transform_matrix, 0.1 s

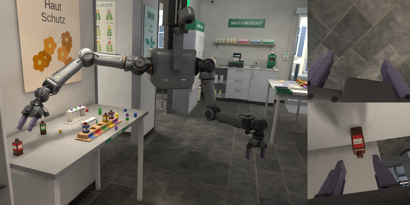R 312 -905 1007, 61 -35 -71, 50 87 0, 52. L 465 420 794, 0 0 -100, 0 -100 0, 94. Base. Camera 1679 -572 1473, -94 25 -24, 25 97 3
right matrix: -0.613 0.501 0.611 0.312 0.355 0.866 -0.353 -0.905 -0.705 0.001 -0.709 1.007; gripper: 0.052
left matrix: 1.000 0.000 0.000 0.465 0.000 -1.000 0.000 0.420 0.000 0.000 -1.000 0.794; gripper: 0.094
base: 0.000 0.000 0.000

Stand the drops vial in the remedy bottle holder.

right matrix: -0.613 0.500 0.611 0.312 0.355 0.866 -0.353 -0.905 -0.705 0.001 -0.709 0.999
left matrix: 1.000 0.000 0.000 0.465 0.000 -1.000 0.000 0.420 0.000 0.000 -1.000 0.786
